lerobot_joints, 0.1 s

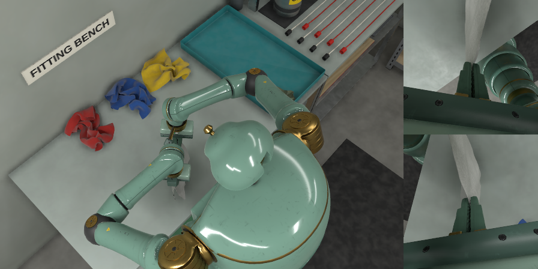R joints 69 28 -77 105 107 -112 -20, 435 -52 970, -3 5 -100, 77 64 1, 3. L joints 66 21 -84 121 103 -122 87, 339 58 962, 4 -6 -100, -77 -63 0, 2. Torso joints 396. Base. Camera -127 427 2330, 34 -36 -87, -73 -69 1
{"right_j1.pos": 68.8, "right_j2.pos": 27.9, "right_j3.pos": -76.6, "right_j4.pos": 104.6, "right_j5.pos": 107.1, "right_j6.pos": -112.3, "right_j7.pos": -20.2, "right_grip.pos": 2, "left_j1.pos": 66.0, "left_j2.pos": 20.6, "left_j3.pos": -83.6, "left_j4.pos": 120.6, "left_j5.pos": 103.1, "left_j6.pos": -121.9, "left_j7.pos": 87.0, "left_grip.pos": 2, "t1.pos": 395.8, "forward.pos": 0.0, "left.pos": 0.0, "turn_left.pos": 0.0}

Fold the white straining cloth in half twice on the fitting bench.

{"right_j1.pos": 69.2, "right_j2.pos": 30.1, "right_j3.pos": -78.3, "right_j4.pos": 108.7, "right_j5.pos": 106.3, "right_j6.pos": -110.9, "right_j7.pos": -10.1, "right_grip.pos": 2, "left_j1.pos": 65.5, "left_j2.pos": 21.8, "left_j3.pos": -82.5, "left_j4.pos": 120.8, "left_j5.pos": 103.4, "left_j6.pos": -122.0, "left_j7.pos": 77.5, "left_grip.pos": 1, "t1.pos": 395.7, "forward.pos": 0.1, "left.pos": 0.1, "turn_left.pos": 0.0}
